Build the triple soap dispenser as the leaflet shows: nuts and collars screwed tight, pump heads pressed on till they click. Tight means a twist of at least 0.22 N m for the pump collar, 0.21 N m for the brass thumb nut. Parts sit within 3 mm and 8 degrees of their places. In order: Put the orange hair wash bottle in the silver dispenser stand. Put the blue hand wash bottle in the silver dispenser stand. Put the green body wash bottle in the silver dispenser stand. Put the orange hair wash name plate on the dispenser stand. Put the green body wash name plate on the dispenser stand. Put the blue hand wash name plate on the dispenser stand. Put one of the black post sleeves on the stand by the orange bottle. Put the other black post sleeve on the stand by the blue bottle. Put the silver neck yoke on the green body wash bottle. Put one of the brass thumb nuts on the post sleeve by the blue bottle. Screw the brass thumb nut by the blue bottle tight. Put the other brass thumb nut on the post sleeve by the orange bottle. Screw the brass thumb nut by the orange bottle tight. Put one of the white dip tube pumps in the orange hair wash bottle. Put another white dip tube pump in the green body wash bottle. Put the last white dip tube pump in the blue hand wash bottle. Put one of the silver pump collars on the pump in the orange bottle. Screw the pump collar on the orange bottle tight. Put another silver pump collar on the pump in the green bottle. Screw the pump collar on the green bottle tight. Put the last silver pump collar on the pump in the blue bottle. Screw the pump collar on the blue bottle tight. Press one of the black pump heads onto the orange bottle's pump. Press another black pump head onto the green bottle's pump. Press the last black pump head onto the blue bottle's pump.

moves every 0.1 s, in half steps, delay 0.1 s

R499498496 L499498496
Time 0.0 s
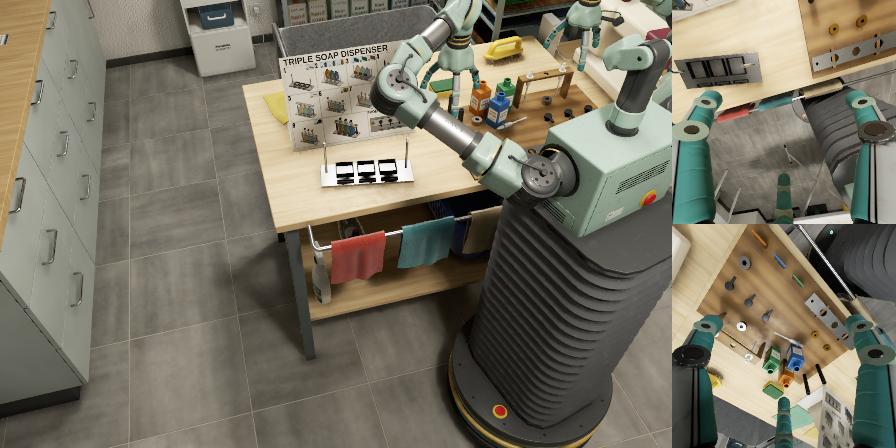C548 R663733621500600500411500454142t500418647i571541647m429541647e727698606 L566728567500600500589500546142t500582647i571459647m429459647e523687514

R499492496 L500492498
R499478496e496482502 L500478498e502482504
R500458498e494462501 L502458498e502462504
R500440498e494444501 L501440496e502446502
R501432496e494438501 L501434496e502440502
R501434496e494440501 L499436496e502442502
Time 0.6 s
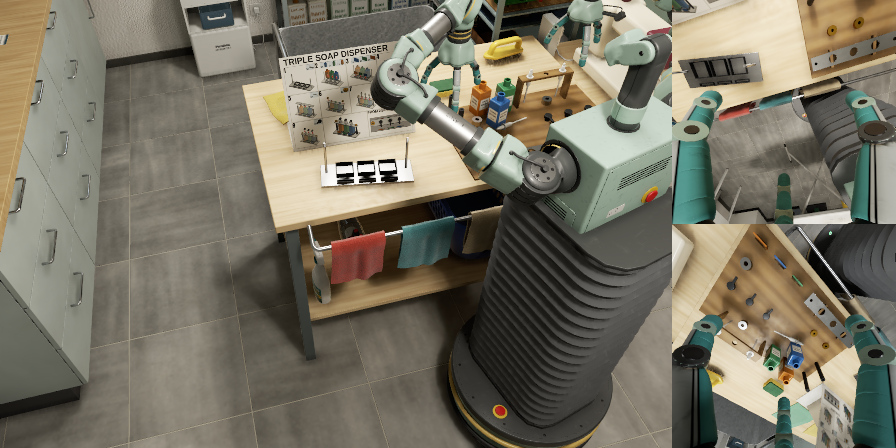C548 R663728621500600500411500454142t500418647i571541647m429541647e727693606 L566723567500600500589500546142t500582647i571459647m429459647e523683514

R499446496e496450502 L499448496e499450504
Re497466504 L500468498e497466504
R500484498
hold
hold
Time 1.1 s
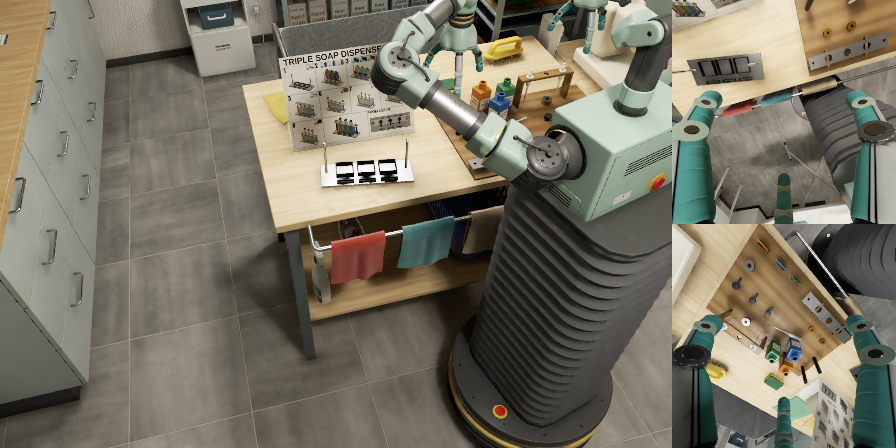C548 R663719621500600500411500454142t500418647i571541647m429541647e727684606 L566714567500600500589500546142t500582647i571459647m429459647e523673514

hold
hold
B501503502
B505511509
B511523518
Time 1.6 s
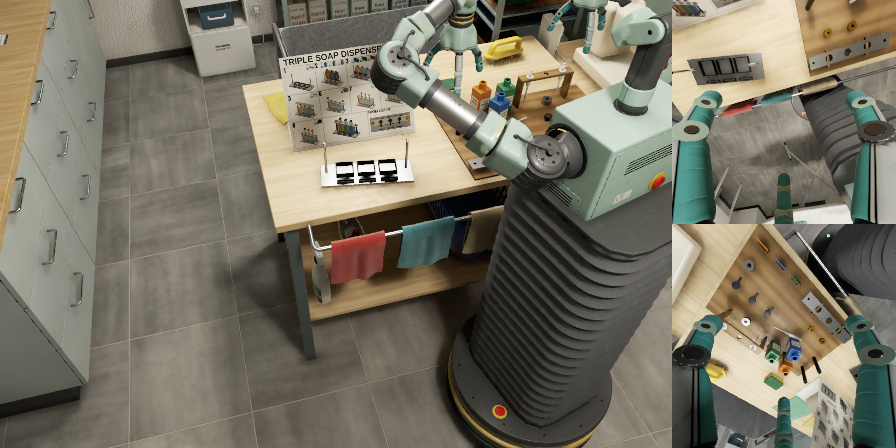C548 R662719621500600500412500453142t500418647i571541647m429541647e726684606 L565714567500600500588501547142t500582647i571459647m429459647e523673514

B516535526
B520545533
B522553539
B524557543
B525558544
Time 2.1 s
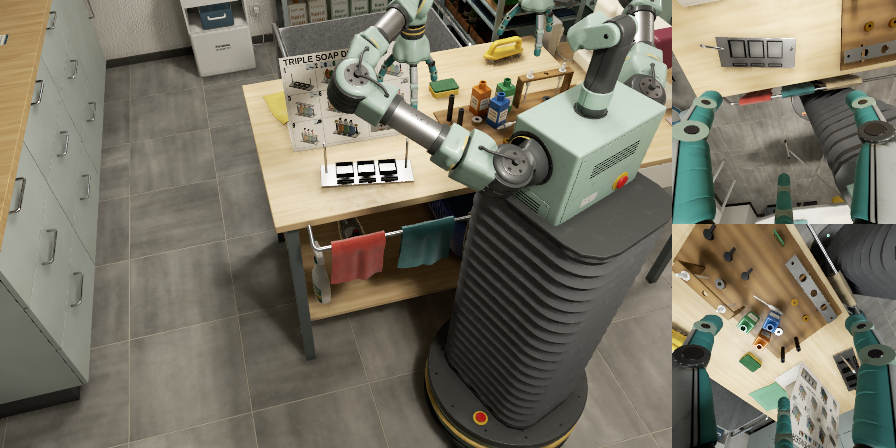C548 R621719620500600500418500443142t500418647i571541647m429541647e691684612 L531715554500600499582500557142t500582647i571459647m429459647e499674498

B524556542
B522552539
B519545534
B515535527
B510523518
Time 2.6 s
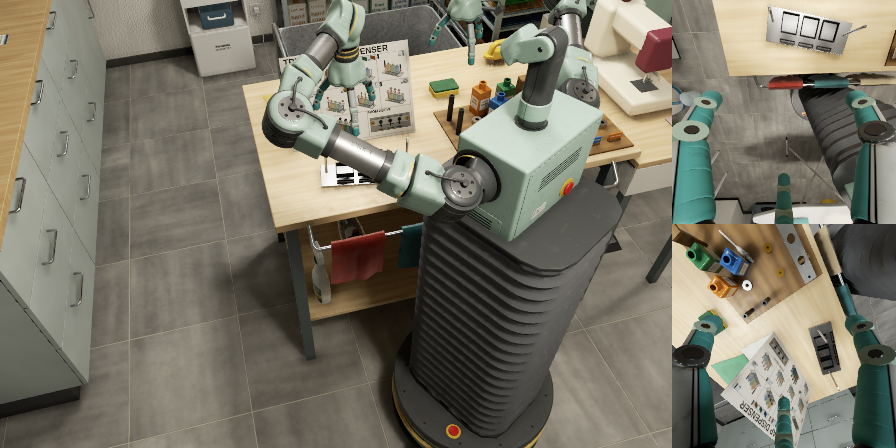C548 R573718610500600500426500432142t500418647i571541647m429541647e644684613 L494715533500600500573500568142t500582647i571459647m429459647e470673473

B505511508
hold
hold
hold
hold
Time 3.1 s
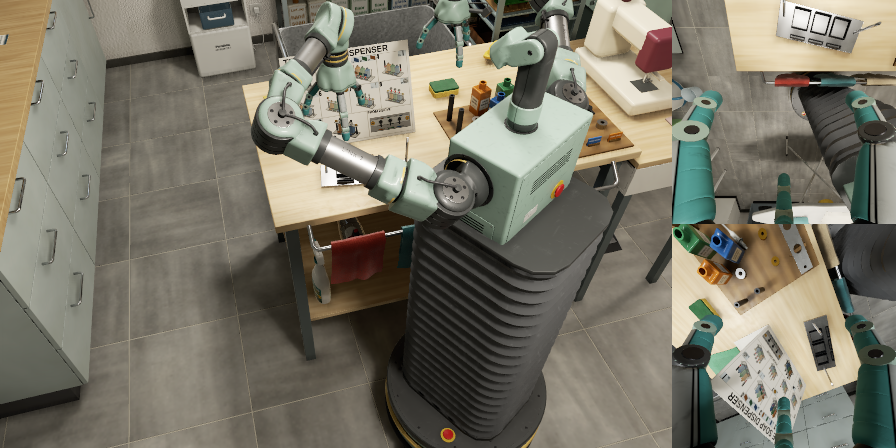C548 R569719609500600500428500431142t500418647i571541647m429541647e634684612 L491714530500600500572501569142t500582647i571459647m429459647e464673467

hold
hold
hold
hold
hold
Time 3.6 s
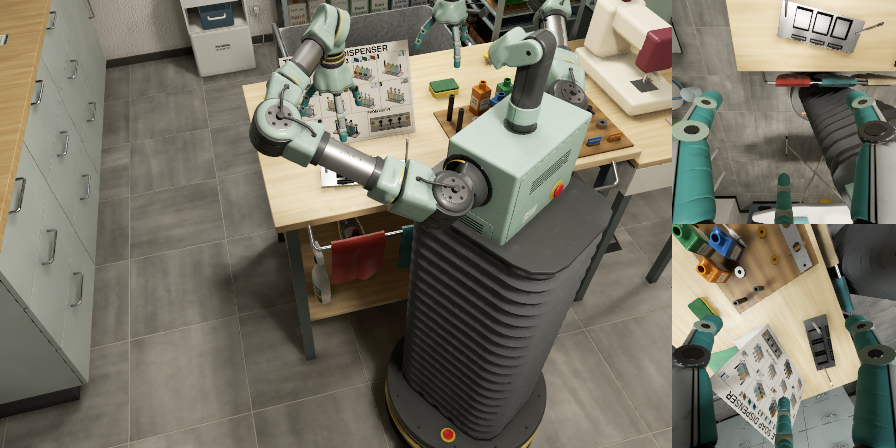C548 R566719608500600500428500431142t500418647i571541647m429541647e633684612 L489715529500600500572500570142t500582647i571459647m429459647e463673466

hold
hold
hold
hold
hold
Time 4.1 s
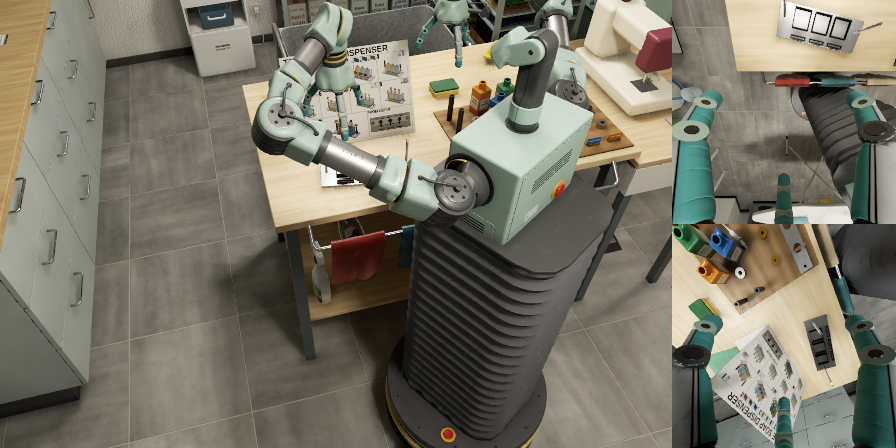C548 R567719609500600500428500431142t500418647i571541647m429541647e633684612 L489714529500600500572500570142t500582647i571459647m429459647e464673466

hold
R516514512t500507500i494497500m506497500 L491504475
R530534530t500512500i490494500m510494500 L476510453
R549558548t500511500i490494500m510494500 L460516424
R562574561t500509499i491495499m509495499 L453520403
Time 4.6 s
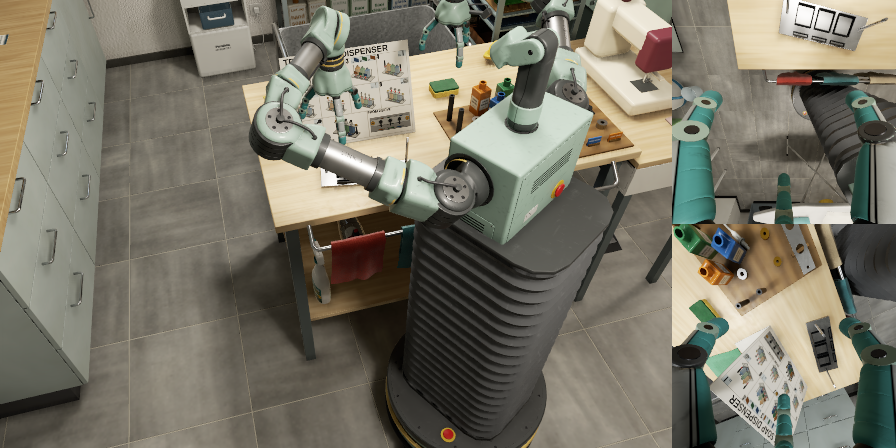C548 R570722612500600500428500431130t500427647i563536647m437536647e635685613 L487716526500600500572500570142t500582647i571459647m429459647e463674464

R571584569500502500500t500506500i491495500m509495500 L445524386
R576588575t500505500i490495500m510495500 L441528372
R576590577t500505500i490494500m510494500 L435530367
R577590579502502500500t500507500i490494500m510494500 L432532364
R577590581t500508500i490494500m510494500 L428534360
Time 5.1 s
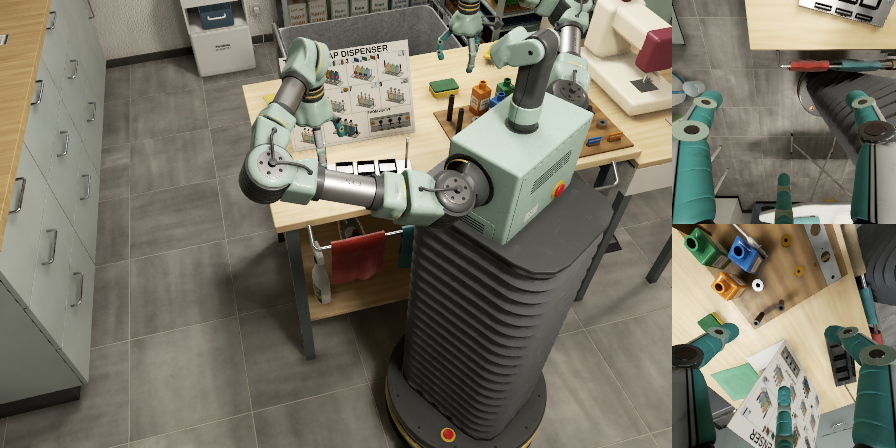C548 R583739626500600499428499431102t500437647i549529647m451529647e649696612 L476721503500600500572500570142t500582647i571459647m429459647e460680440

R577588583t500508500i490494500m510494500 L425536358
R577590583t500508500i490494500m510494500 L427534358
R579590583t500508500i490494500m510494500 L434532361
R579588581502502500500t500509500i489494500m511494500 L441528370
R578582575t500511500i489494500m511494500 L446526380
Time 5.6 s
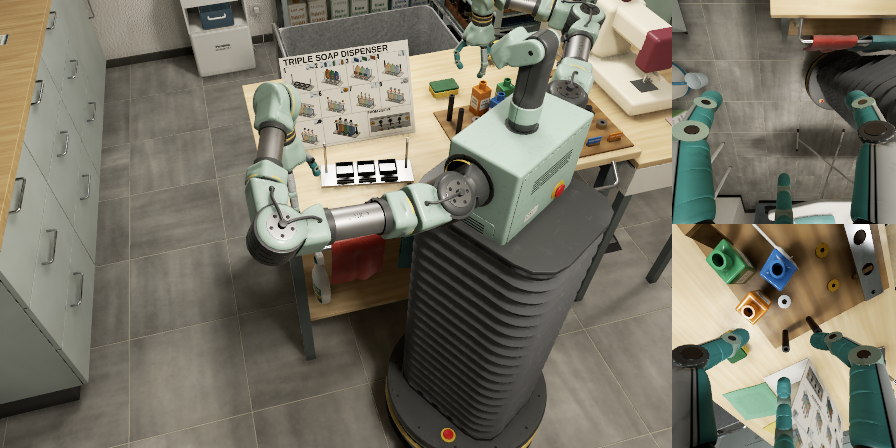C548 R598757642500600499427500432072t500449647i535520647m465520647e659705610 L461728476500600500572500570142t500582647i571459647m429459647e465691412

R567572564t500512500i495497500m505497500 L452522395
R553560550t500512500i495497500m505497500 L460518410
R532538532t500512500 L474510439
R518520516t500504499i493496498m507496498 L486504466
Rt500514495i480488491m520488491 L494500485
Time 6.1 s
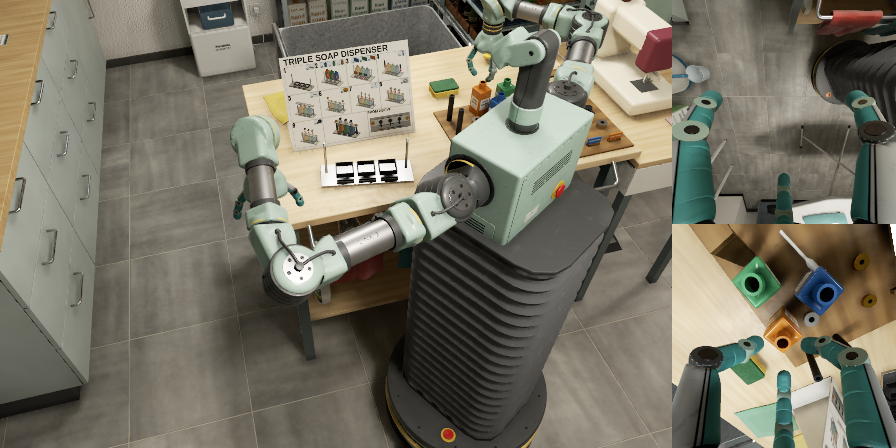C548 R609769653500600500426500432046t500467647i526515647m474515647e663710608 L453732458500600500572500570142t500582647i571459647m429459647e472701397

Rt500504499i496497499m504497499
Rt500514496i487493494m513493494
Rt500497503i511507505m489507505
hold
Rt500493503i512507504m488507504
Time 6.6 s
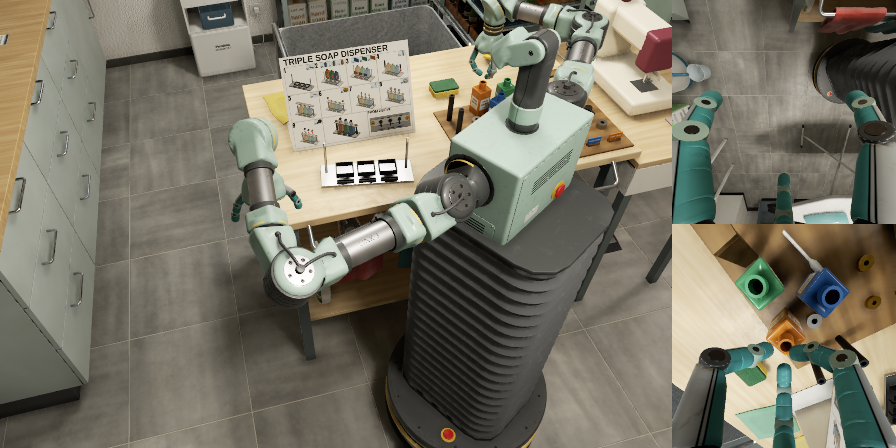C548 R609770654500600500426500432025t500476645i516510644m484510644e663710608 L452732457500600500572500570142t500582647i571459647m429459647e472701396

R502496498 L502496498
R501494496i502501500m498501500 L501494496
hold
hold
hold
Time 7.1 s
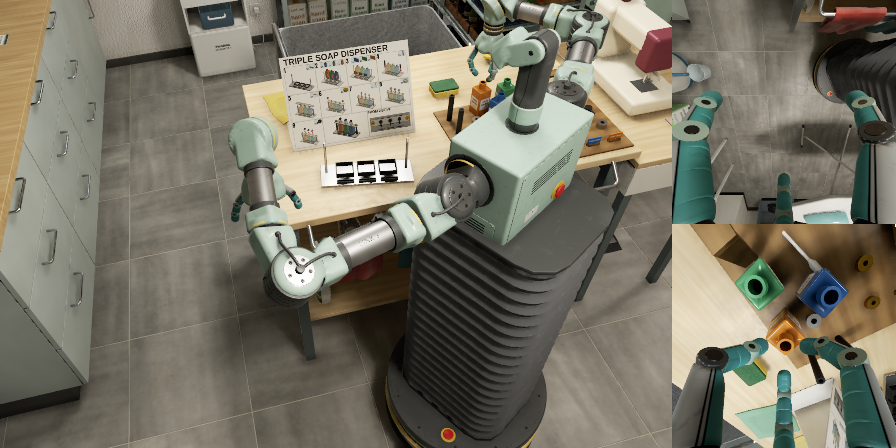C548 R609770654500600500426500432042t500471647i525515646m475515646e663710608 L452732457500600500572500570142t500582647i571459647m429459647e472701396

hold
R498512498
R498526496
R497538494
R497540494
R499536496
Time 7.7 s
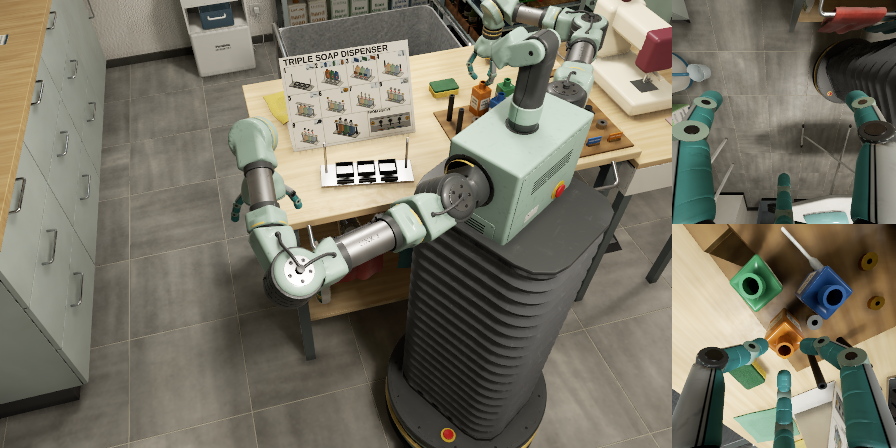C548 R609774653500600500426500432042t500471647i525515646m475515646e663711608 L452732457500600500572500570142t500582647i571459647m429459647e472701396

R502532498
R502522498
hold
hold
hold
